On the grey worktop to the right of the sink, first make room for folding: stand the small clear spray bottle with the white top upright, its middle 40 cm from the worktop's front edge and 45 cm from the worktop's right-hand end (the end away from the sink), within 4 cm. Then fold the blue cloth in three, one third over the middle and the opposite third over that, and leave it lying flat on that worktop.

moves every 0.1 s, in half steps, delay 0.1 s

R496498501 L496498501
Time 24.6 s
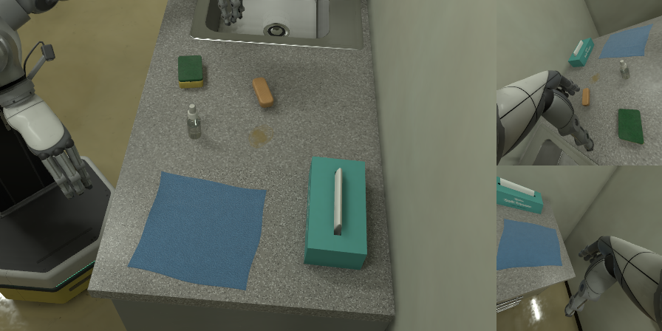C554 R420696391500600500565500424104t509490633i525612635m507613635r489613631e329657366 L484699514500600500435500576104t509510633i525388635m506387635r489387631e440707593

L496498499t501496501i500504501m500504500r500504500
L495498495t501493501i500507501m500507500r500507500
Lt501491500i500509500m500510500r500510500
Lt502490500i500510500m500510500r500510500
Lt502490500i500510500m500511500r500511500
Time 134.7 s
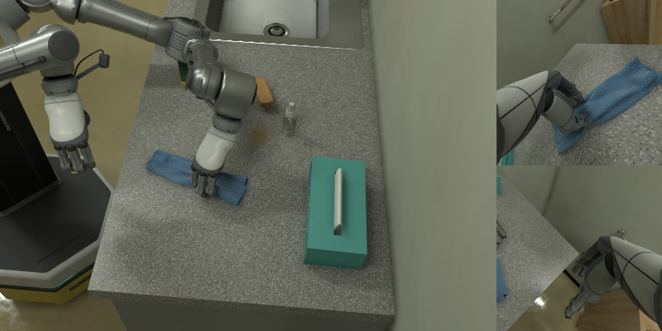C554 R423713407500600499518499402058t508488632i525562635m507561635r489562632e348650384 L482748419500600501546499589030t515473634i525427635m506425635r489431631e465726515

Lt497516500
Lt498515499
Lt498514498
Lt498510499
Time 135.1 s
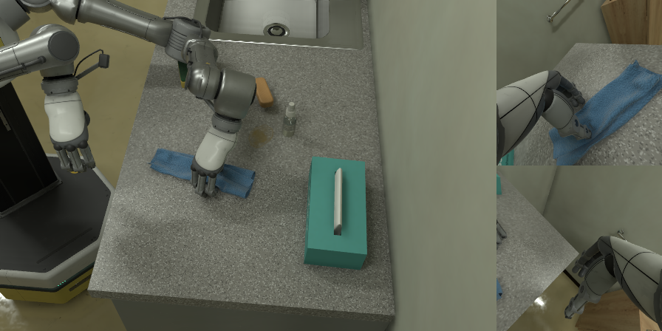C554 R423713407500600499518499402058t508488632i525562635m507561635r489562632e348650384 L482748419501600501546499589056t510499635i525428635m506425635r489431631e465726515

hold
hold
hold
L498488500
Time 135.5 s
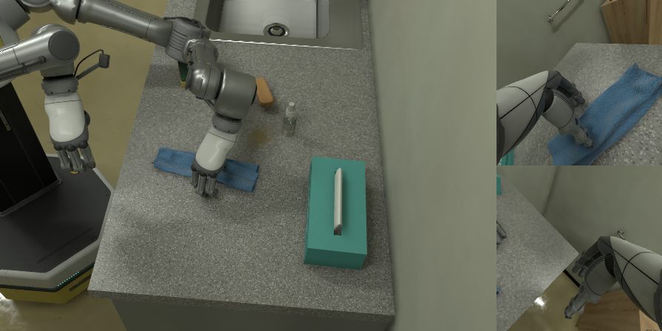C554 R423713407500600499518499402058t508488632i525562635m507561635r489562632e348650384 L482748419500600501546499589063t509506634i525428635m506425635r489431631e465726515

L497476505500498500500
L496468517500488500500
L493468534500474500500
L494480546500468500500
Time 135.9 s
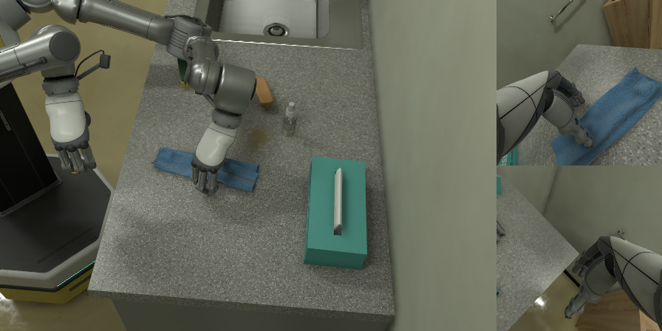C554 R423713407500600499518499402058t508488632i525562635m507561635r489562632e348650384 L482744420500600501542499591063t509506634i525428635m506425635r489431631e465725517

L494492548500470500500
L494500528500482500500
L496500509500494500500
hold
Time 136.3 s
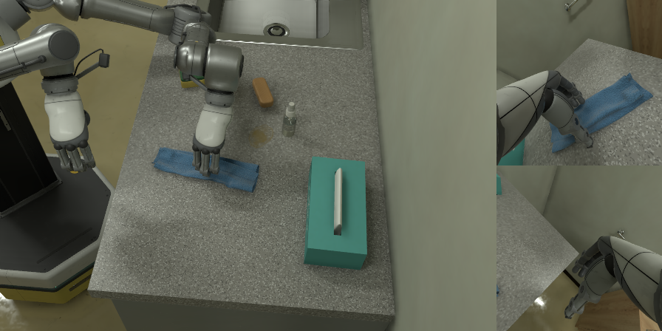C554 R423713408500600499518499402058t508488632i525562635m507561635r489562632e348650384 L481742429500600501523499597063t509506634i525428635m506425635r489431631e465726528

L498498498
hold
hold
Lt501497500i500506501m501506501r500504500
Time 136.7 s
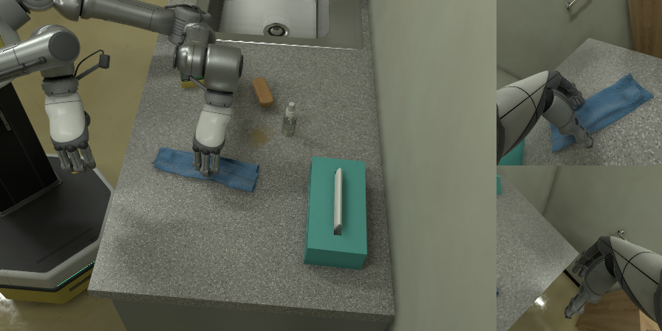C554 R423713407500600499518499402058t508488632i525562635m507561635r489562632e348650384 L481742429500600501523499597063t509506634i525428635m506425635r489431631e465726528

Lt502487502i500506500
Lt504471503i500506500m500507500
Lt504473502i500503499m500506499
Lt504476500
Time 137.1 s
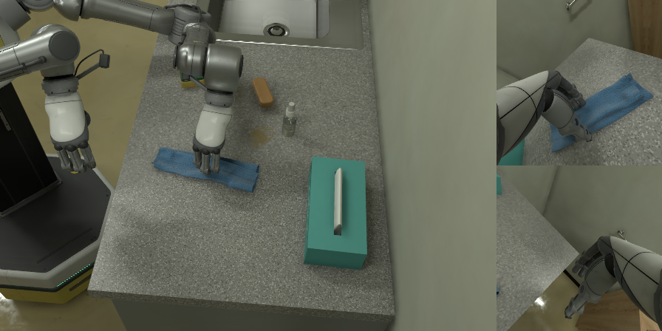C554 R423713407500600499518499402058t508488632i525562635m507561635r489562632e348650384 L481742429500600501523499597036t512486637i525435636m507433636r489435631e465726528

Lt502486498
Lt502489498
Lt501493498
hold
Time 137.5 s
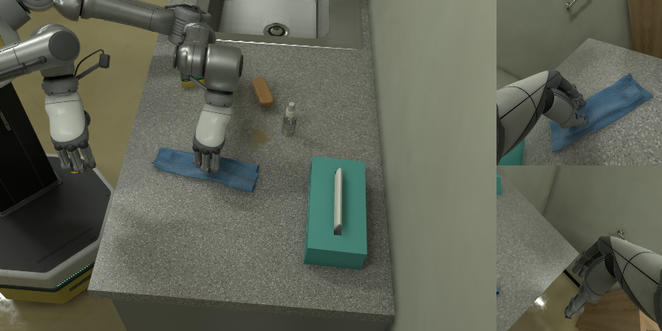C554 R423713407500600499518499402058t508488632i525562635m507561635r489562632e348650384 L481742429500600501523499597015t516467636i525436635m507436635r489435631e465726528

hold
L502504500500498500500
L511512496500496500500
L511520494
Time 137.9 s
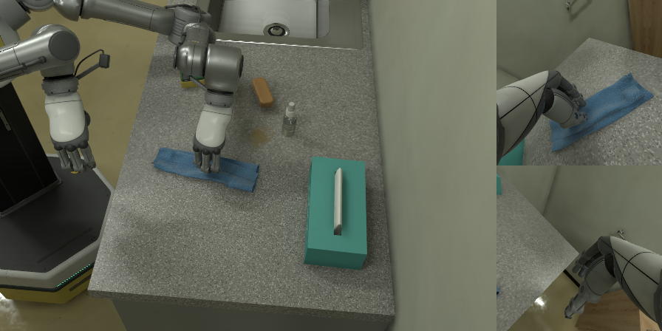C554 R423713407500600499518499402058t508488632i525562635m507561635r489562632e348650384 L482743429500600501522499598011t516463634i525436635m507436635r489435631e465727528

L503518497
L500514500
L498510500
L496510501
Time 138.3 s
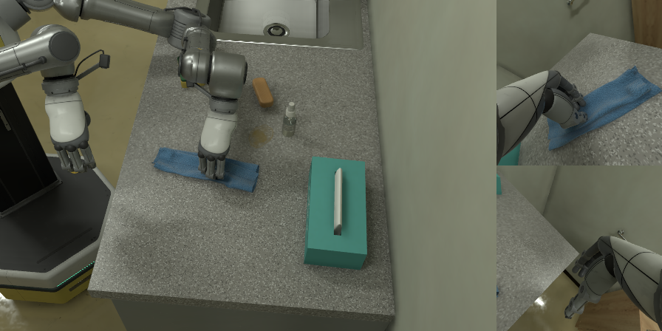C554 R423713407500600499518499402058t508488632i525562635m507561635r489562632e348650384 L484747428500600501521499598011t516463634i525436635m507436635r489435631e464728528

hold
hold
L498506500
L498508500
hold
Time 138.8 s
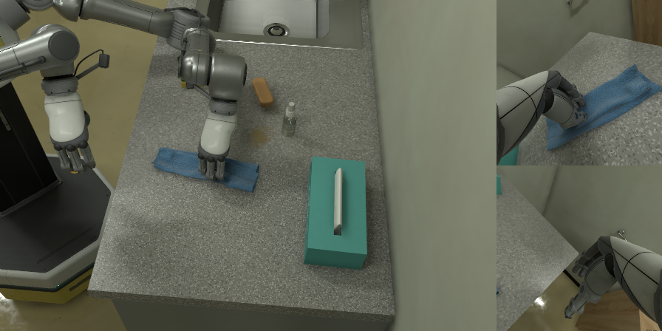C554 R423713407500600499518499402058t508488632i525562635m507561635r489562632e348650384 L484748428500600501521499598010t516463634i525436635m507436635r489435631e464728528

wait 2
Lt498514500
hold
Lt498513500
hold
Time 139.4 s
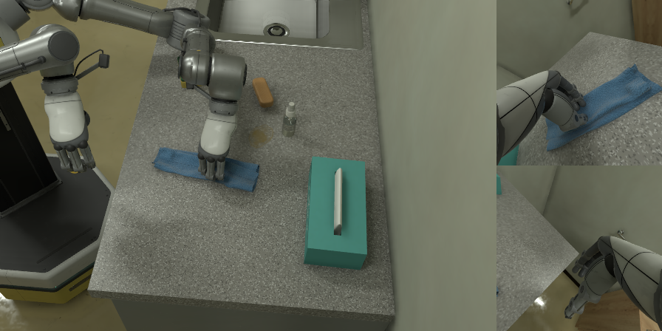C554 R423713407500600499518499402058t508488632i525562635m507561635r489562632e348650384 L484748428500600501521499598017t515470634i525437635m507437635r489435631e464729528

hold
hold
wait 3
Lt497517501
hold
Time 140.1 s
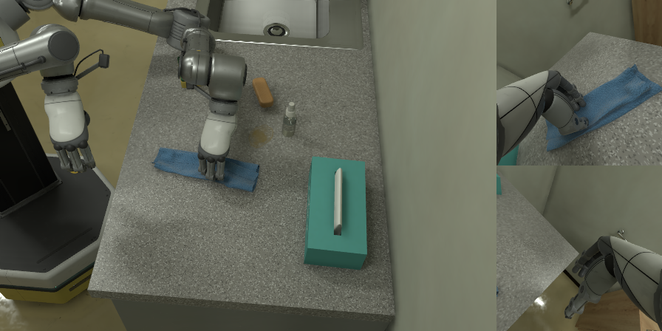C554 R423713407500600499518499402058t508488632i525562635m507561635r489562632e348650384 L484748428500600501521499598021t515474634i525437635m507437635r489435631e464729528

Lt498515500
hold
hold
hold
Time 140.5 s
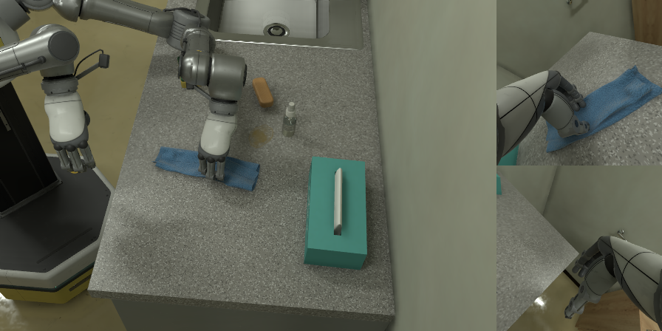C554 R423713407500600499518499402058t508488632i525562635m507561635r489562632e348650384 L484748428500600501521499598028t513483634i524439634m507438634r489435631e464729528

hold
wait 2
L498490500
L498482502
L509474512500502500500
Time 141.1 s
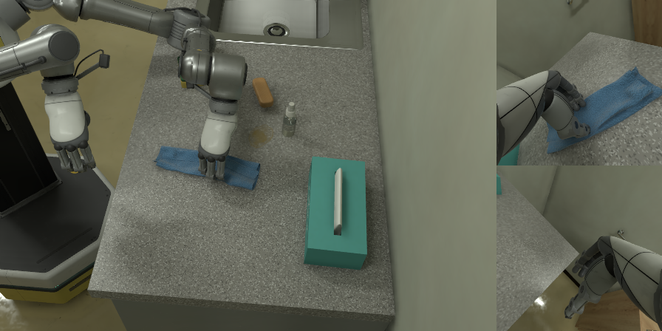C554 R423713407500600499518499402058t508488632i525562635m507561635r489562632e348650384 L484747428500600501521499598036t512489634i525437635m507436635r489435631e464728528

L521470522500504500500
L535478529500506500500
L535492527502506500500
L517498515
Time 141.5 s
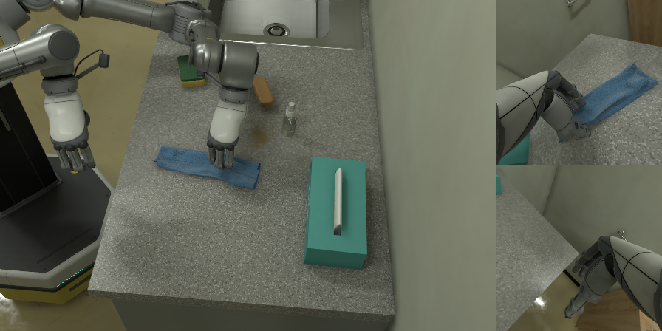C554 R423713407500600499518499402058t508488632i525562635m507561635r489562632e348650384 L491743434500600502525498597038t512491634i525436635m507436635r489435631e466724530

hold
L496496501500500498500
hold
hold
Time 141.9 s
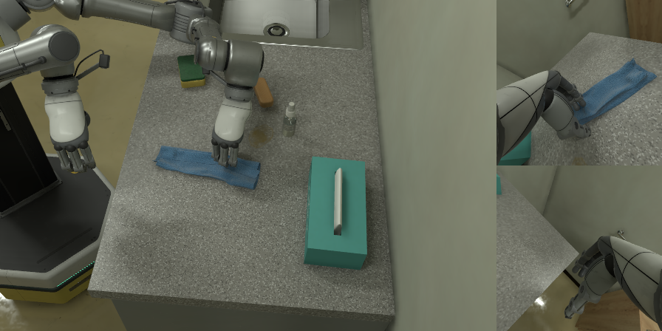C554 R423713407500600499518499402058t508488632i525562635m507561635r489562632e348650384 L491743434500600502525498597038t512491634i525436635m507436635r489435631e466723530

Lt500501500i500494500m499494499r500493500
Lt499506501i498494500r500492501
Lt499504502i498491501m499493500r500490501
Lt499505501i499489501m500491501r500490501
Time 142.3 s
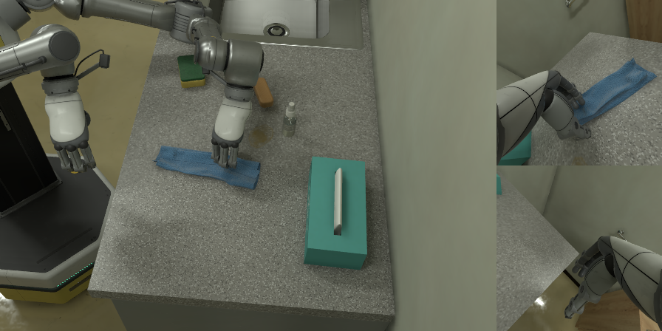C554 R423713407500600499518499402058t508488632i525562635m507561635r489562632e348650384 L491743434501600502525498597048t511495634i524431635m506431634r489428632e466724530

Lt499507500i501490501m500491501r500490501
Lt498510499i501490501m500491501r500490500
Lt498511498i501490500m500491501r500491500
Li501491499m500491500r500491499
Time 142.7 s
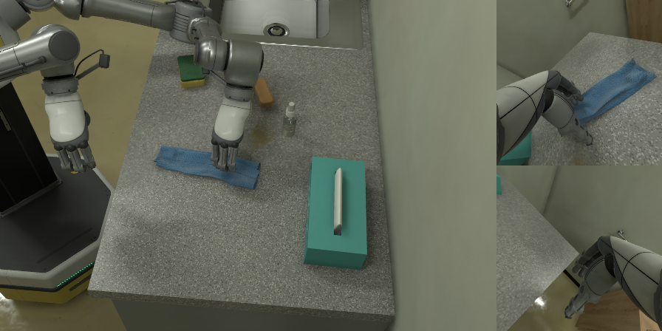C554 R423713407500600499518499402058t508488632i525562635m507561635r489562632e348650384 L491743434501600502525498597070t509505635i524417637m506420636r489415633e466724530

Li501491499m500491500r500491499
Li500491499m500491499r500492499
Lt500501500m500491500
Li500497500
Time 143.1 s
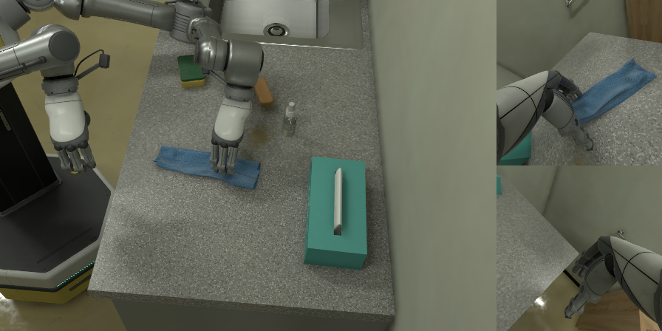C554 R423713407500600499518499402058t508488632i525562635m507561635r489562632e348650384 L491743434501600502525498597087t509510633i525405635m506408635r489405631e466724530

L498498502
L510506508500502500500
L519516514500504500500
L515524511
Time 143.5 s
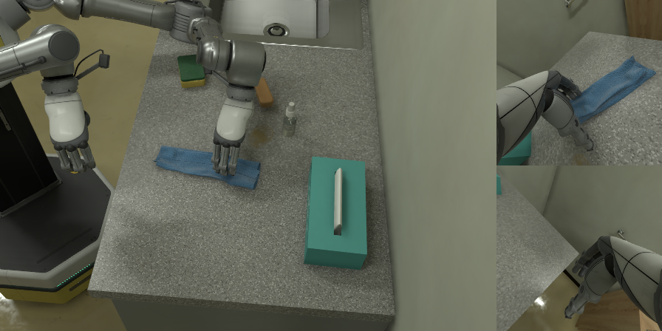C554 R423713407500600499518499402058t508488632i525562635m507561635r489562632e348650384 L494745436500600502527498596090t509510633i525404636m506403636r489403631e466724531

L503526505
L497524503
L496522501
L498518500
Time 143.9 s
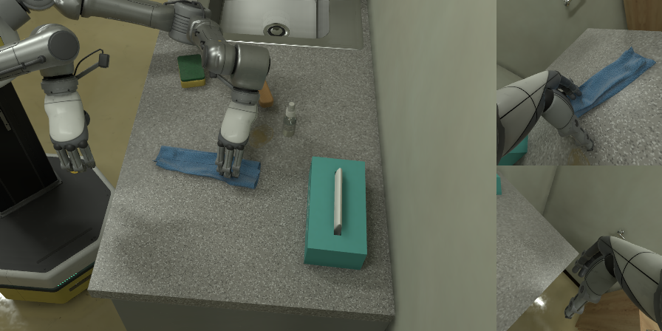C554 R422713407500600499518499402058t508488632i525562635m507561635r489562632e348650384 L495748436501600500527499596090t509510633i524404636m506403635r489403631e465725532

L498514502
L498512500
hold
hold
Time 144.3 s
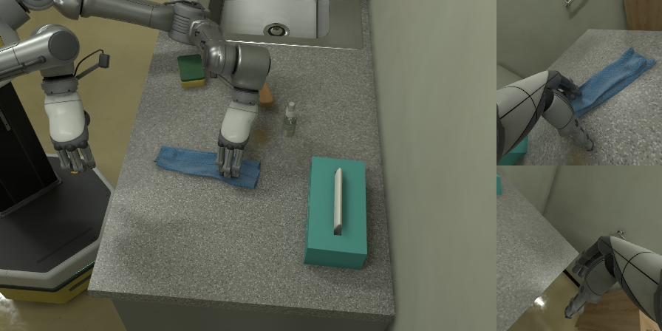C554 R423713407500600499518499402058t508488632i525562635m507561635r489562632e348650384 L495748436500600499527500596090t509510633i525404635m506404635r489403631e465726532

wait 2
Lr500512500
Lr500511500
Lr500511500
Lr500509500
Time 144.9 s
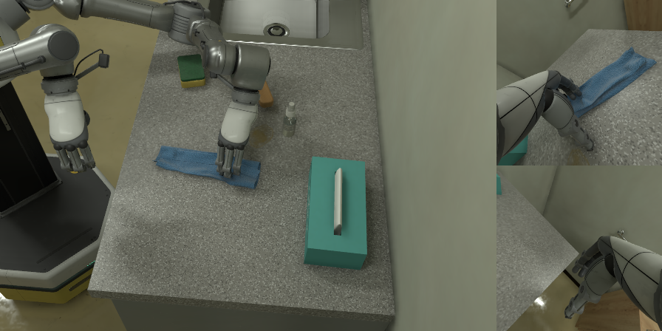C554 R423713407500600499518499402058t508488632i525562635m507561635r489562632e348650384 L495748436500600499527500596090t509510633i525404635m506404635r489415631e465726532

Lr500509500
hold
Lr500502500
hold
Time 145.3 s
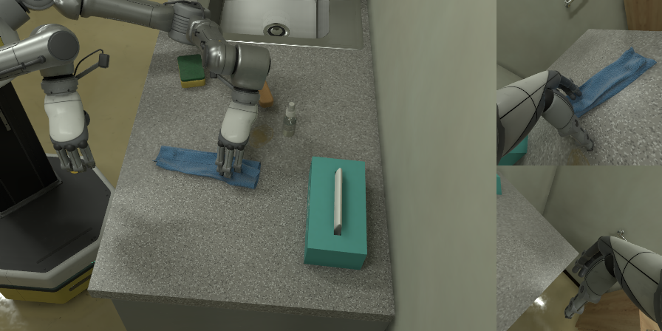C554 R423713407500600499518499402058t508488632i525562635m507561635r489562632e348650384 L495748436500600499527500596090t509510633i525404635m506404635r489423631e465726532

hold
Lr499506501
Lr499508500
Lr500509499
Lr500510498
Lr500509498
